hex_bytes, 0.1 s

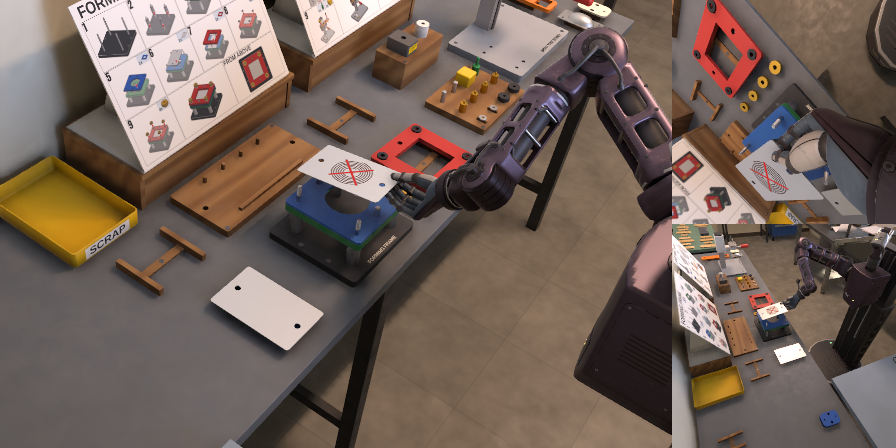R 211 931 1090, -80 9 59, 17 98 8, 0, tips 15 36 104, 18 45 105, 5 43 105, -10 40 101, -23 41 92. Base. Camera 1080, 8 69 72, 99 -11 0

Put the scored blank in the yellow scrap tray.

8077DC7F7800800800FFF800800800800800800800800800800800800800800800800800800
